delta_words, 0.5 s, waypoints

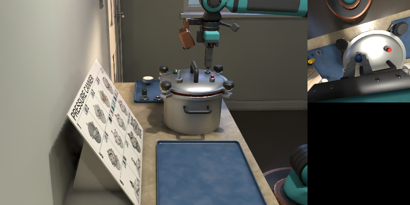R 198 364 1187, 0 100 0, -1 0 -100, 20. Camera 1439, 0 40 92, 100 0 0

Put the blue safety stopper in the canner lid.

R down 9 away 1 tipaway 0 close 20
